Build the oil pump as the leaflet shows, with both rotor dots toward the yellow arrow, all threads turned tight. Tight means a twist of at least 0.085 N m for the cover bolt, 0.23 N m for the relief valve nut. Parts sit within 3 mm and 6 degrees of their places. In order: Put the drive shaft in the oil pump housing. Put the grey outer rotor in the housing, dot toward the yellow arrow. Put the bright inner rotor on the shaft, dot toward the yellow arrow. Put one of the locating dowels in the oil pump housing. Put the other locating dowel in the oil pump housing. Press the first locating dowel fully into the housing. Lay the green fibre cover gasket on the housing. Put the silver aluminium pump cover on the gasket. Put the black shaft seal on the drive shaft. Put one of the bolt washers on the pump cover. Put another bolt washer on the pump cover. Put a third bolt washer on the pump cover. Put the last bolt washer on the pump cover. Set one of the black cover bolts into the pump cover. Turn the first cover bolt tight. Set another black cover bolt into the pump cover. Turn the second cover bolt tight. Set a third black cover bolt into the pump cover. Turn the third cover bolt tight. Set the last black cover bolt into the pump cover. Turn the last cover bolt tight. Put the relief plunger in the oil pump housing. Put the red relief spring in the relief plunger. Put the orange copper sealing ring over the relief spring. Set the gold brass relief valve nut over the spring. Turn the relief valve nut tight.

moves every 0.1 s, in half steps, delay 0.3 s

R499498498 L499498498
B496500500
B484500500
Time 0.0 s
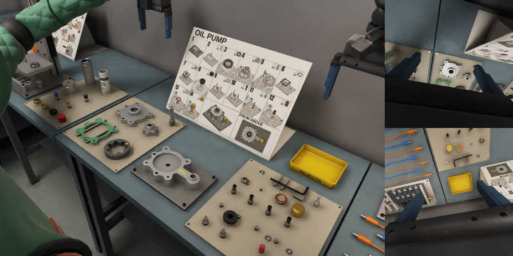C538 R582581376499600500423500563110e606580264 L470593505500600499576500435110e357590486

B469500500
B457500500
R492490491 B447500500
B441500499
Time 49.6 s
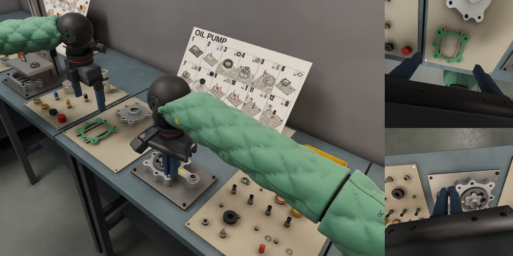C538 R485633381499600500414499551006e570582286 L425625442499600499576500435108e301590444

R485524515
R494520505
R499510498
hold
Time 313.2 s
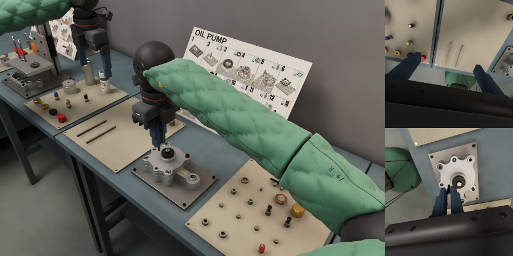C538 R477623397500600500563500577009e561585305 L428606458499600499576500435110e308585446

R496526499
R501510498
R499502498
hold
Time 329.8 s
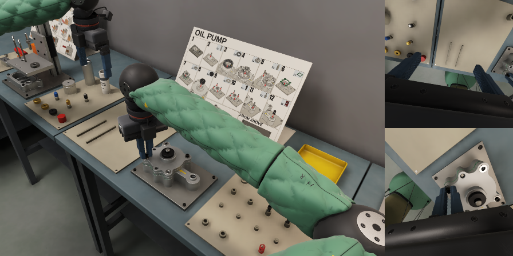C538 R472636399500600501593499536009e560597309 L428607458499600499576500435110e308585446

R501496498500584500500
R499496498502584501500
R499498498501584498500
R501498498500584500500
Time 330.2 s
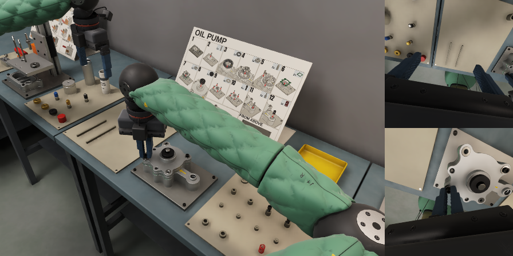C538 R473637398500600500597500478009e560596309 L428606458499600499576500435110e308585446

R501498498500584500500
R501496498500584500500
R499498498500582500500
R499498498500582500500
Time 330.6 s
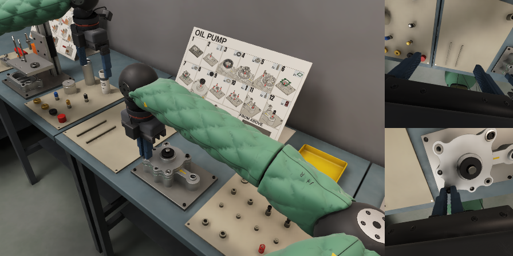C538 R473637397501600500567499426009e560596309 L428606458499600499576500435110e308585446

R499498498500584500500
R501496496500586500500
R501496496500570500500
R501496496500536500500
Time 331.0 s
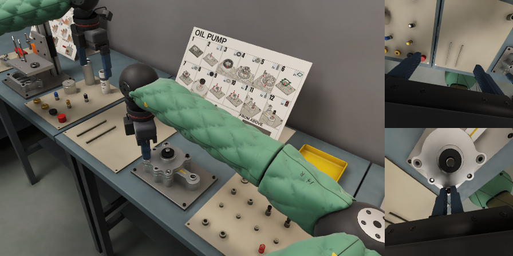C538 R472637397501600499515499401009e559595309 L428606458499600499576500435110e308585446

hold
hold
R501498498500500500507
hold
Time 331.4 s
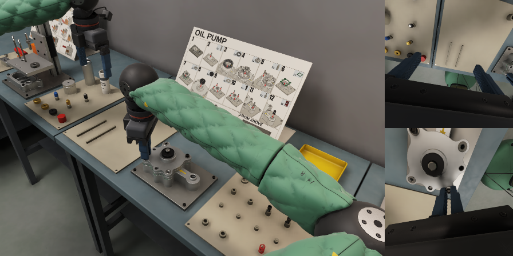C538 R472637397500600499483499401009e560595309 L428606458499600499576500435110e308585446

hold
hold
hold
R499496496
hold
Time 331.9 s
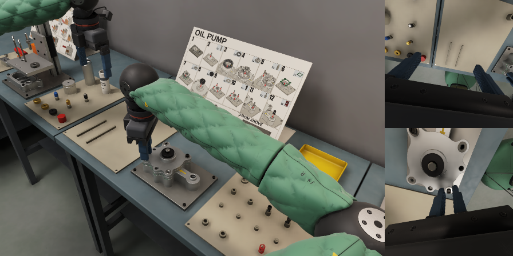C538 R472637397500600499483499401016e560595309 L428606458499600499576500435110e308585446

hold
R501498498
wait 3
R499496498500488500500
R499496498500464500500
R501498498500444500500
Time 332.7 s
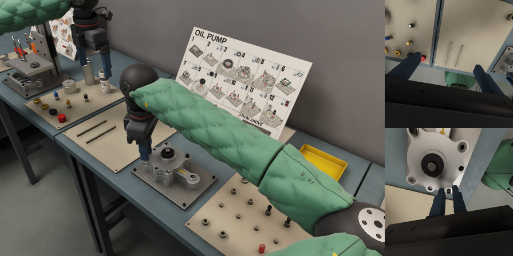C538 R472637397500600499483499401016e560595309 L428606458499600499576500435110e308585446

R501498498502438501500
R501496498502434501500
R499496498500434500500
R499496498500436500500
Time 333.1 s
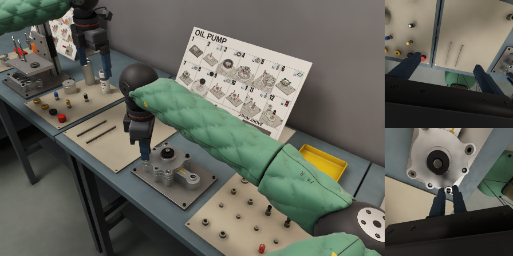C538 R472637397501600499511499401016e560596309 L428606458499600499576500435110e308585446

R499498498500436500500
R501498496500436500500
R501498496500436500500
R501496498502436501500
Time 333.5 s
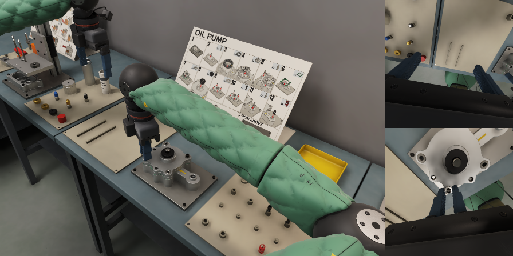C538 R473637397501600500554499416016e559597309 L428606458499600499576500435110e308585446

R501496498502436501500
R501496498500436500500
R499498498500434500500
R499498498500436500500
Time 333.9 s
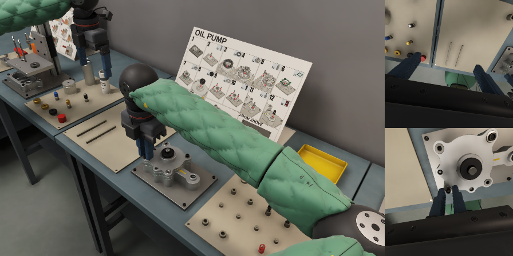C538 R473637398501600500586500449016e560597309 L428606458499600499576500435110e308585446

R499498498500436500500
R499496498500436500500
R499498498500436500500
R501498498502436501500
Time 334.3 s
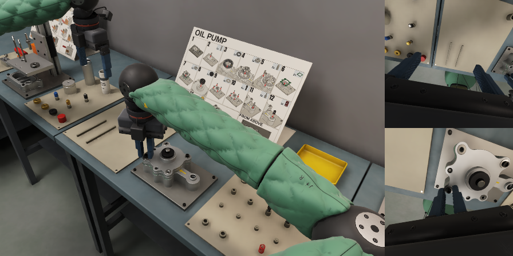C538 R473637398501600500600499493016e559598309 L428606458499600499576500435110e308585446

R501498498502436501500
R501496496500434500500
R501496498500434500500
R501496498500436500500
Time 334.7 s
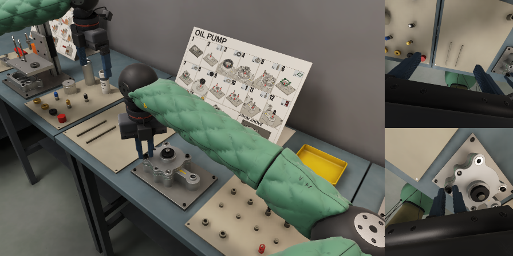C538 R472637399500600501592499538016e559599309 L428606458499600499576500435110e308585446

R501498498500436500500
R501498498500436500500
R501498498500436500500
R501496498500436500500
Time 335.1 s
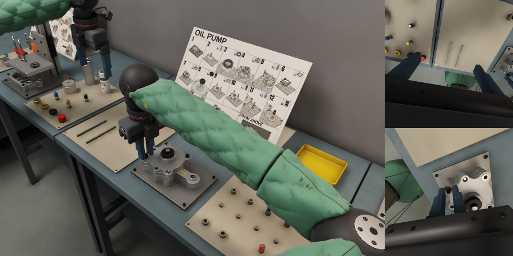C538 R472637399500600501565499576016e559599309 L428606458499600499576500435110e308585446

R499496496500448500500
R499496496502472501500
hold
R501498498500500500500
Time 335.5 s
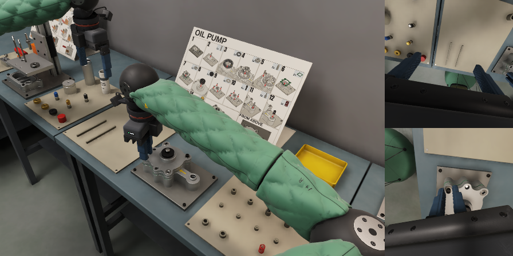C538 R472637399500600500524500597016e559600309 L428606458499600499576500435110e308585446

R501498498
hold
hold
hold
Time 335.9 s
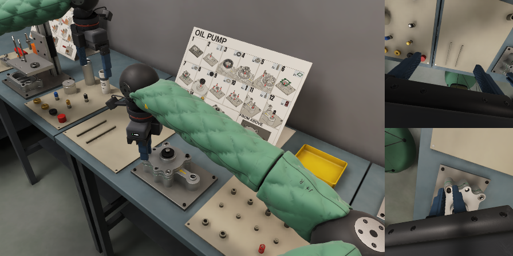C538 R471637399499600501517499599016e559600309 L428606458499600499576500435110e308585446

R501496498500500500497
R501496498500500500497
R499498498500500500497
hold
R499498498502500501497
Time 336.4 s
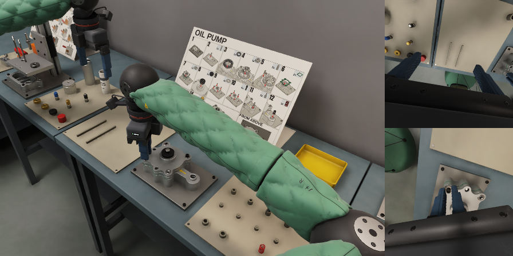C538 R472636399499600501517500599013e559600309 L428606458499600499576500435110e308585446

hold
hold
R501498498500500500500
hold
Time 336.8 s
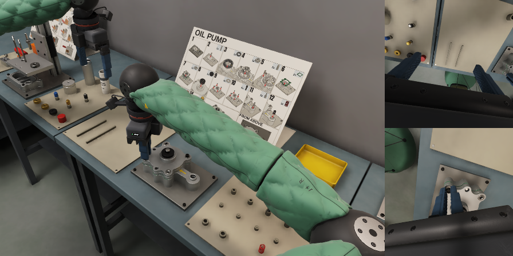C538 R471637399499600501517499599009e560600309 L428606458499600499576500435110e308585446

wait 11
R501496496500516500500
R501496496500546500500
R501496496500572500500
R499496498501582498500
R499496498501584498500
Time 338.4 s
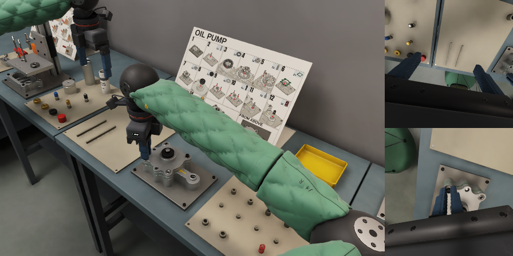C538 R472637399499600501525500597009e560600309 L428607458499600499576500435110e308585446

R499496498500584500500
R499496498500582500500
R501498498500584500500
R501498498502586501500
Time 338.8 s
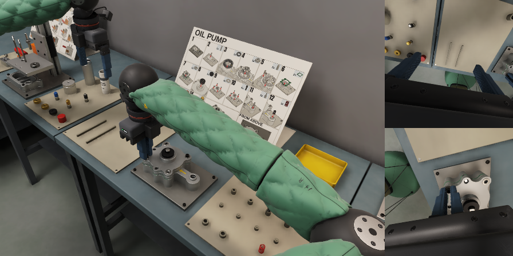C538 R472637399500600501574499567009e559600309 L428606458499600499576500435110e308585446

R501498498502582501500
R501498498500582500500
R499498498500584500500
R499498498500584500500
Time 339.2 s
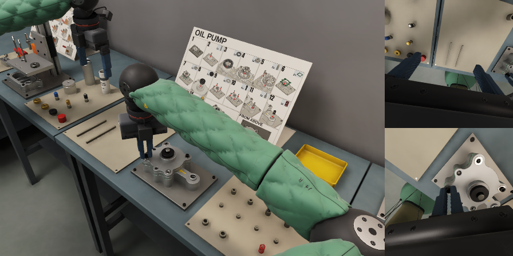C538 R473637398500600501599500514009e559600309 L428606458499600499576500435110e308585446

R499498498500584500500
R501496496500584500500
R501496496500582500500
R501496496500582500500
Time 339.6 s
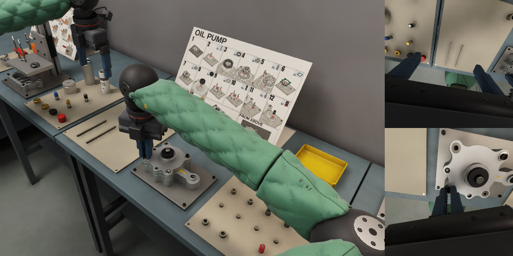C538 R473637398501600500590500456009e559600309 L428607458499600499576500435110e308585446

R499496498500582500500
R499496498500584500500
R499496498500584500500
R501496498500582500500
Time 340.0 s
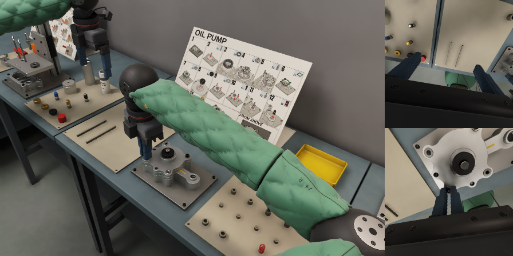C538 R472637397500600500550500413008e559600309 L428607458499600499576500435110e308585446

R501496498500570500500
R501496498500536500500
R501496498500512500500
hold
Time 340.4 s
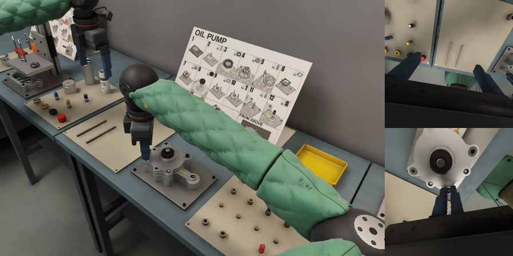C538 R472637397500600500493500400008e559599309 L428606458499600499576500435110e308585446

hold
R501498498500500500507
hold
hold
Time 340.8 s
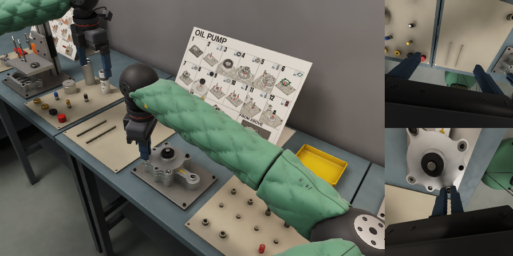C538 R472637397500600500483500402009e559599309 L428606458499600499576500435110e308585446

hold
hold
hold
hold
hold
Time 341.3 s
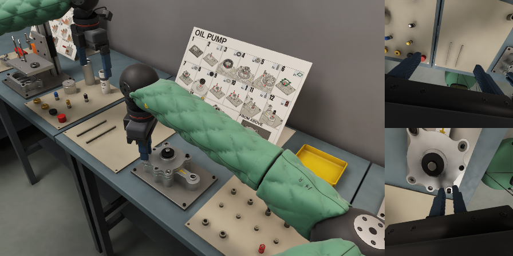C538 R472637397500600499483499402016e559599309 L428606458499600499576500435110e308585446

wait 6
R499496496500488500500
R499496496500464500500
R501496498500444500500
R501498498500436500500
R501498498502436501500
R499498496502434501500
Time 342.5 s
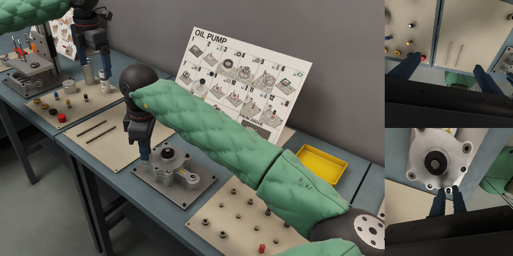C538 R472637397500600499505499400016e559600309 L428606458499600499576500435110e308585446

R501496496500434500500
R501496498500436500500
R500496500500436500500
R499498498500434500500
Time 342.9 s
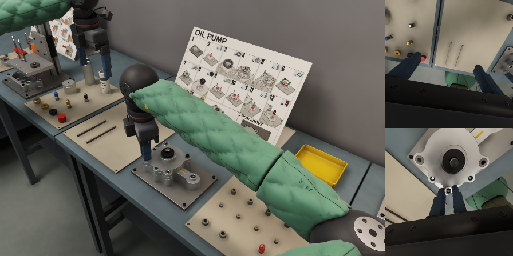C538 R473637397500600500550500413016e559600309 L428606458499600499576500435110e308585446

R499498498500436500500
R501498498502436501500
R501496498502436501500
R501496496500434500500
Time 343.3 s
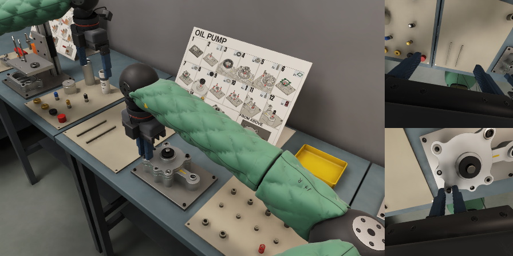C538 R473637398500600500583499444016e559601310 L428606458499600499576500435110e308585446

R499498496500436500500
R499498498500436500500
R501498498500436500500
R501496498500436500500
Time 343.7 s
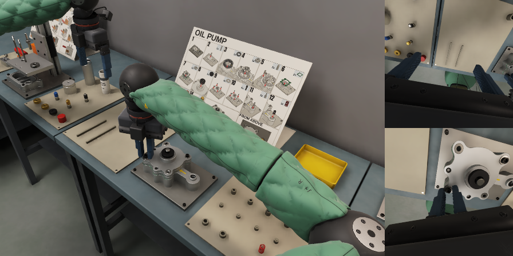C538 R473637398500600500599500488016e559601310 L428606458499600499576500435110e308585446

R501496498502436501500
R501498498502436501500
R501498498500436500500
R499498498500434500500
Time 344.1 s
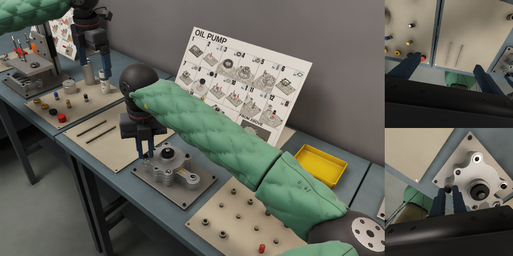C538 R472637399500600500594500534016e559601310 L428606458499600499576500435110e308585446

R499496498500436500500
R501498496500436500500
R501496496500436500500
R501498498500434500500
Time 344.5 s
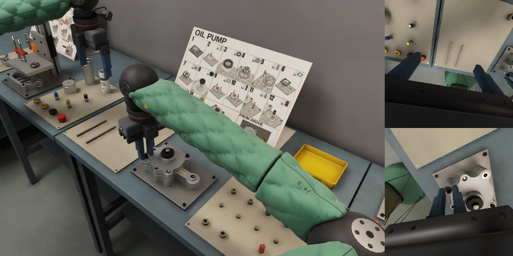C538 R472637399500600500569500572016e559602310 L428606458499600499576500435110e308585446

R499496498500434500500
R499498498500446500500
R501498498502472501500
hold
